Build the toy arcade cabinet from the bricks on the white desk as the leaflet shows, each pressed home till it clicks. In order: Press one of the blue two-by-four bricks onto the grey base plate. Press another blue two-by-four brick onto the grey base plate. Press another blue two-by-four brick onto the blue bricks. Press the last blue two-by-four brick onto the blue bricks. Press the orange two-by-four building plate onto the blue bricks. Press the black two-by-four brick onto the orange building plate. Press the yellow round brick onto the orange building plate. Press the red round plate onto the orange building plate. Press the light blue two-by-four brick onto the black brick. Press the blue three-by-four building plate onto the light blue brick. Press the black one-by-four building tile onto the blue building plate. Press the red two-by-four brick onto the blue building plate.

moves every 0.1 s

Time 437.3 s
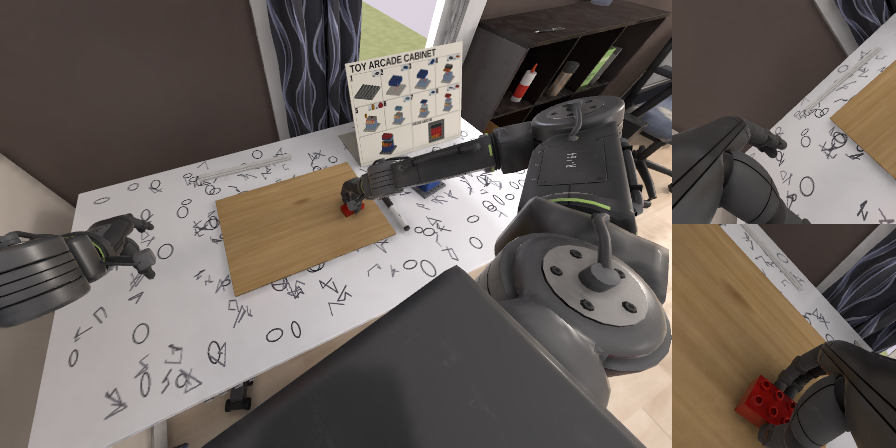C555 R512638366500600499449501586028t512518604i520558606m506559605r492534555l482533550e587555329 L417596305493599516540517410081t512508604i520414605m505413605r491466555l482467550e381536222 E467555

Rt503530489i498486495m499487494
Rt503528490i498485495m499487494r500500498l501500498
Rt503529489i498483495m500485494r500500498l500500498
Rr500500498l500500498
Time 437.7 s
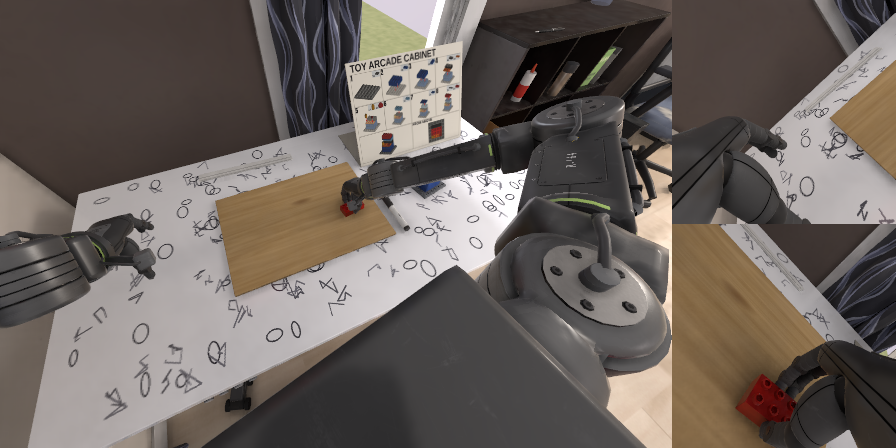C555 R512638366500600499449501586026t513520604i519558605m505558605r492534552l482533547e587555329 L417596305493599516540517410081t512508604i520414605m505413605r491466555l482467550e381536222 E467555

Rr499500498l500500498
hold
Rr500500498l500500498
hold
R500498499
R500495499r500501498l500501498
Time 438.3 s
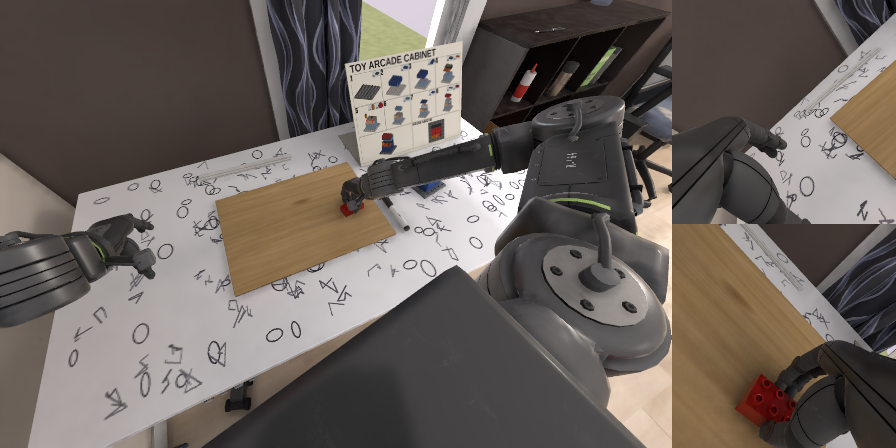C555 R512638366500600499449501586026t513520604i520558606m506558605r492534549l482533545e587555329 L417596305493599516540517410081t512508604i520414605m505413605r491466555l482467550e381536222 E467555

R500490499
R499484500
R499477500
R499469500t504529489r499501499l500501500
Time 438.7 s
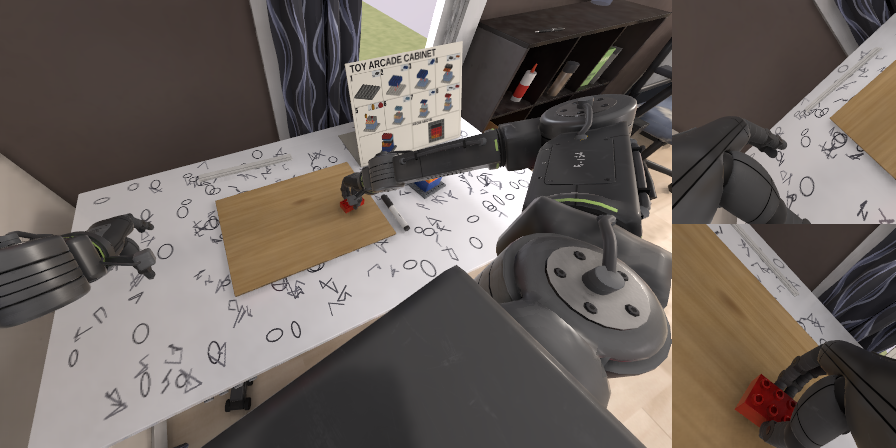C555 R512632366500600500449501586026t513519604i520557606m506558605r492535548l482534543e588554328 L417596305493599516540517410081t512508604i520414605m505413605r491466555l482467550e381536222 E467555

R501463500
R508456502
R519454506500499500500
R532463513500498500500
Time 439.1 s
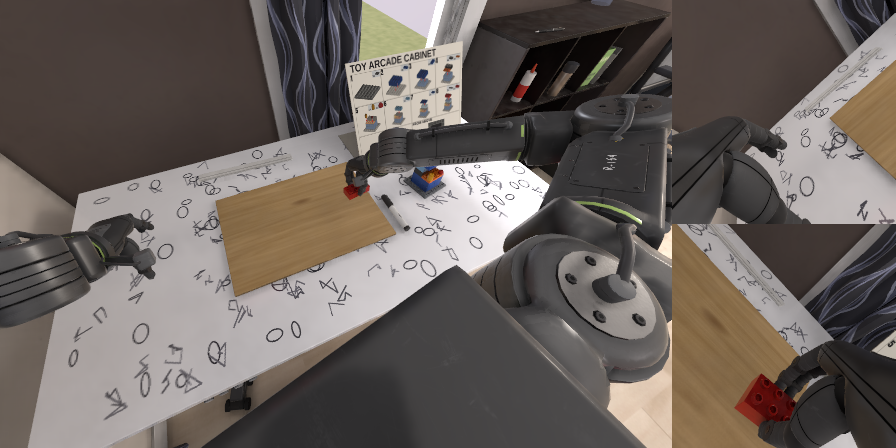C555 R515618367500600500448500586026t514519604i520558606m506558605r491536547l482535543e594551324 L417596305493599516540517410081t512508604i520414605m505413605r491466555l482467550e381536222 E467555

R543475519
R549486524500498500500
R551490525500498500500e521507474
R552492523500498500500
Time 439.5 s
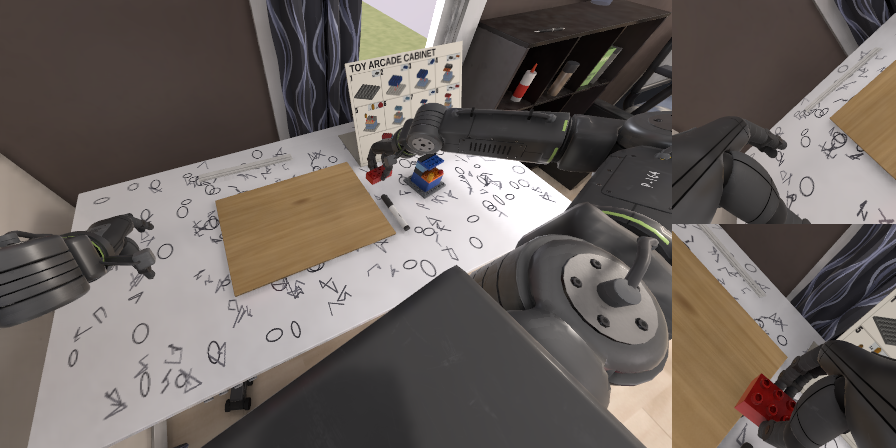C555 R531613375500600499446501584026t514519604i520557606m506558605r491536547l482535543e603551314 L417595305493599516540517410081t512508604i520414605m505413605r491466555l482467550e380536222 E467555

R552493521500498500500
R551492520e512507481
R550492520500498500500
R547492520
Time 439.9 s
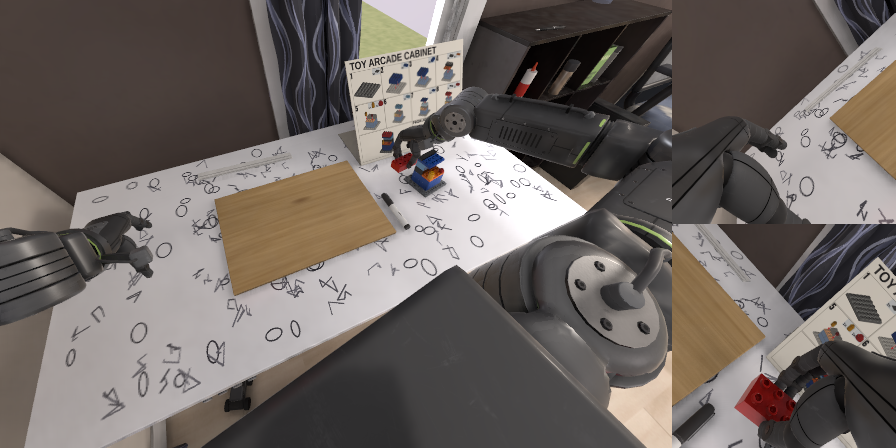C555 R548609383500600499445501583026t514519604i520557606m506558605r491536547l482535543e608553307 L417594305493599516540517410081t512508604i520414605m505413605r491466555l482467550e381535222 E467555

R545493519
R541494518
R538495516
R534496515
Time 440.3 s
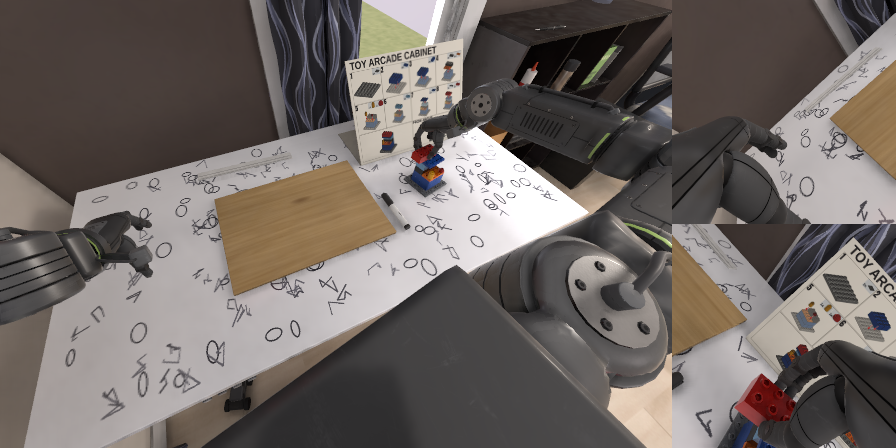C555 R561607389499600499444501583026t514519604i520557606m506558605r491536547l482535543e609553305 L417594305493599516540517410081t512508604i520414605m505413605r491466555l482467550e380535222 E467555

R530499514
R524504512
R519509509
R513512505
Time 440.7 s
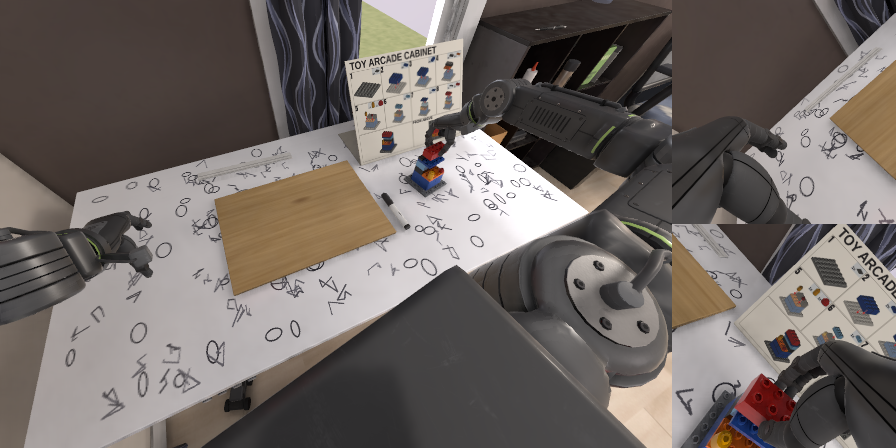C555 R569609393499600499444501583026t514519604i520557606m506558605r491536547l482535543e608553306 L417594305493599516540517410081t512508604i520414605m505413605r491466555l482467550e380535222 E467555

R507512502
R503510500
R501508499
hold
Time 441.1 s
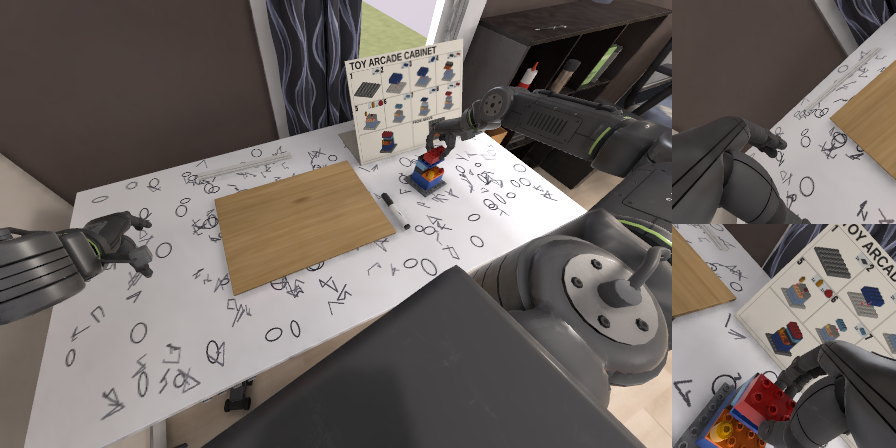C555 R571613394500600499444501583026t514519604i520557606m506558605r491536547l482535543e608553307 L417594305493599516540517410081t512508604i520414605m505413605r491466555l482467550e380535222 E467555

R500501499
hold
Rt502529489i499484495m498486495
hold
hold
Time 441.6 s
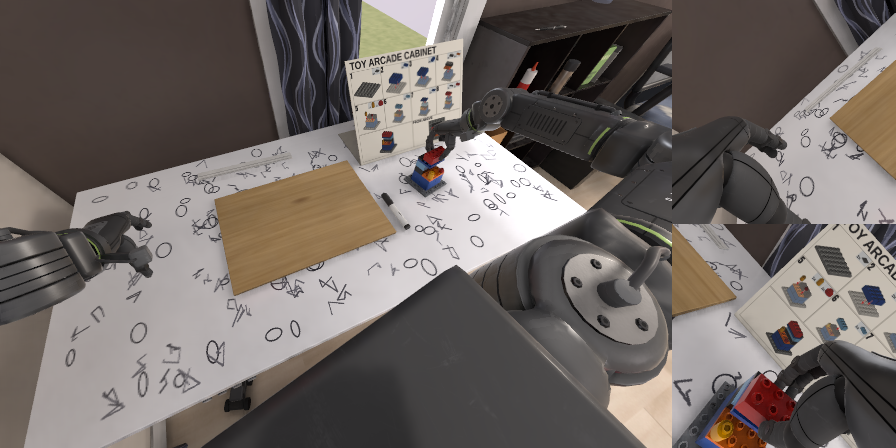C555 R571613394500600499444501583026t514519604i521557606m505558605r491536547l482535543e608553307 L417594305493599516540517410081t512508604i520414605m505413605r491466555l482467550e380535222 E467555

R500500500500498501500
R500501500500496501500
R500502501
R500502500
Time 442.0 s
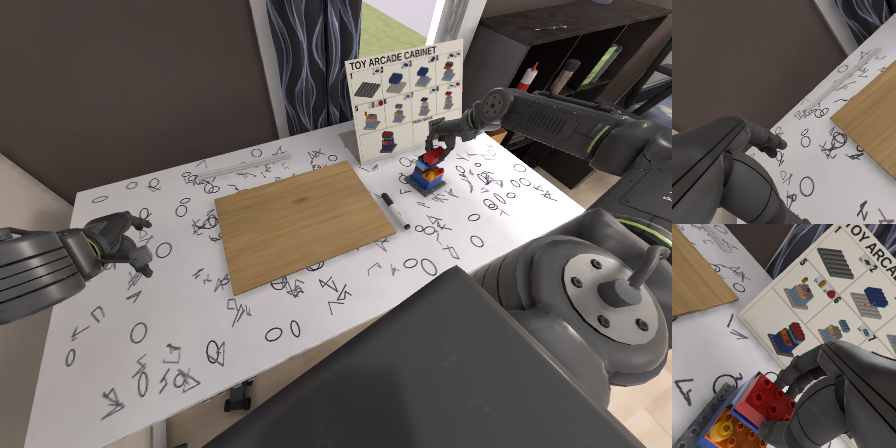C555 R571614394499600499442500581026t513519604i521557606m504558605r491536547l482535543e607553308 L417594305493599516540517410081t512508604i520414605m505413605r491466555l482467550e380535222 E467555

R501502500
hold
hold
hold
hold
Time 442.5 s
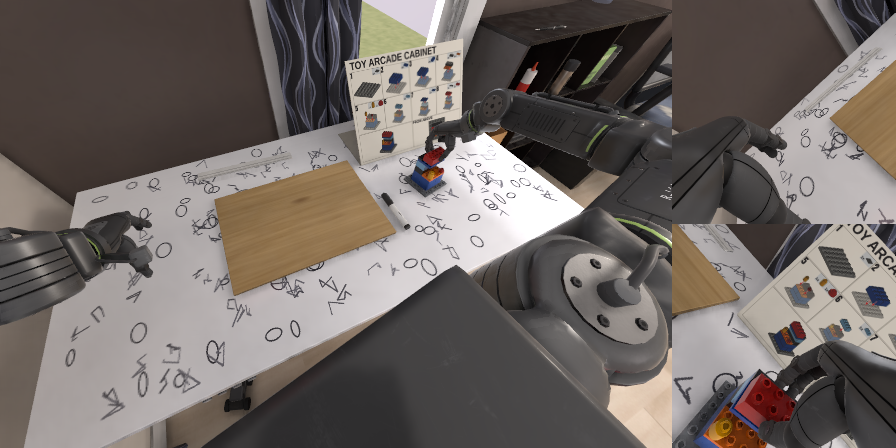C555 R571615395499600499441500581026t513519604i521557606m504558605r491536547l482535543e607553308 L417594305493599516540517410081t512508604i520414605m505413605r491466555l482467550e380535222 E467555

R499498498
hold
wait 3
R500499499
R500500499
